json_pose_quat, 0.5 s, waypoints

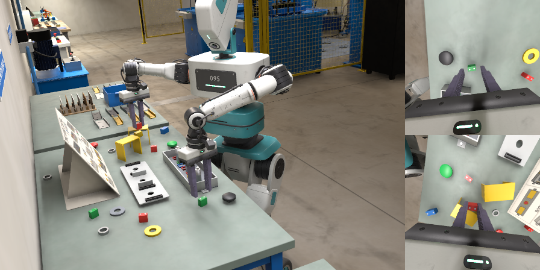R 277 -356 972, 0 -1 -100, 94 -35 0, 27. L 554 197 912, 0 0 -100, 97 -26 0, 50. Base. Camera 1530 970 1606, -74 -57 -37, -58 81 -8
{"right": {"position": [0.277, -0.356, 0.972], "rotation": [0.005, 0.820, 0.572, -0.003], "gripper": 0.027}, "left": {"position": [0.554, 0.197, 0.912], "rotation": [0.001, 0.793, 0.610, -0.001], "gripper": 0.050}, "base": [0.000, 0.000, 0.000]}

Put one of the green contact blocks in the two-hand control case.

{"right": {"position": [0.296, -0.154, 0.964], "rotation": [-0.001, 0.863, 0.505, 0.002], "gripper": 0.016}}
